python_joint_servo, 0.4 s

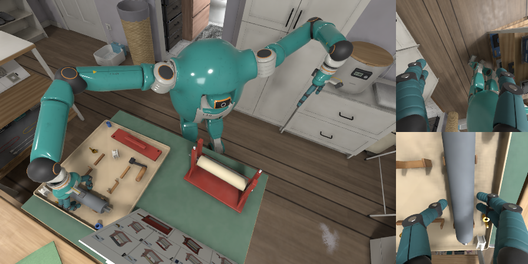R joints 84 109 -83 81 110 -74 31, 403 -621 42, 0 0 -100, 76 -65 0, 55, tips 0 -37 146, 12 35 146, -12 35 147. L joints 113 137 -73 136 -62 98 -38, 240 420 182, 0 0 -100, 42 -91 0, 126, tips 0 75 145, 12 -74 147, -12 -74 147. Torso joints 426. Base. Camera 725 -290 782, -55 19 -81, 27 96 5
right.servo_j([1.467, 1.896, -1.443, 1.420, 1.925, -1.292, 0.536])
right.gripper.move(0.055)
right.move_thumb(0.000, -0.037, 0.146)
right.move_index(0.012, 0.035, 0.146)
right.move_middle(-0.012, 0.035, 0.147)
left.servo_j([1.979, 2.390, -1.279, 2.374, -1.077, 1.709, -0.667])
left.gripper.move(0.126)
left.move_thumb(0.000, 0.075, 0.145)
left.move_index(0.012, -0.074, 0.147)
left.move_middle(-0.012, -0.074, 0.147)
torso.move(0.426)
base.move(0.000, 0.000, 0.000)

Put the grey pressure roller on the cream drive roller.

right.servo_j([1.458, 1.892, -1.448, 1.422, 1.926, -1.276, 0.536])
right.move_thumb(0.000, -0.036, 0.146)
right.move_index(0.012, 0.035, 0.147)
